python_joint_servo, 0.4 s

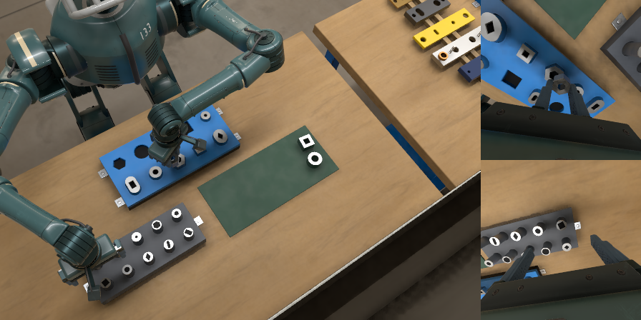R joints 106 43 -96 69 -81 98 -154, 556 -309 131, 0 0 -100, 1 -100 0, 110. L joints 106 12 -95 101 -75 86 -65, 379 -22 87, 0 1 -100, 46 -89 -1, 31. Torso joints 255. Base. Camera 882 -210 1253, -31 27 -91, 53 84 6
right.servo_j([1.846, 0.745, -1.682, 1.212, -1.407, 1.716, -2.683])
right.gripper.move(0.110)
left.servo_j([1.856, 0.213, -1.666, 1.762, -1.304, 1.493, -1.136])
left.gripper.move(0.031)
torso.move(0.255)
base.move(0.000, 0.000, 0.000)

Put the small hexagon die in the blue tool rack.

left.servo_j([1.869, -0.018, -1.635, 1.688, -1.282, 1.478, -0.930])
left.gripper.move(0.000)
